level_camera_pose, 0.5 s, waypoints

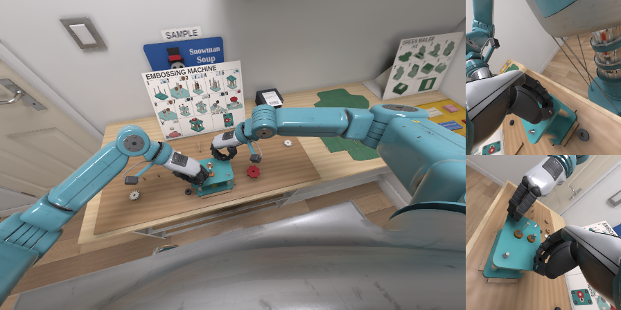R -33 487 300, -5 100 1, -97 -5 24, 18, tips 14 30 124, 24 62 125, 6 63 125. L -127 487 208, 5 100 0, -100 5 7, 17, tips 16 -30 124, 24 -62 125, 6 -63 124. Base. Camera 623, 0 85 53, 100 0 0
R492622325495600501403495524018t500500500i500500500m500500500 L468622302505600500400505507017t500500500i500500500m500500500 B500500500

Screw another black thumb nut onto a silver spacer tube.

R492622325498600505465495593003t503511497i498494498m500494498 L468622302503600496449505586002t502486496i498509497m500503499
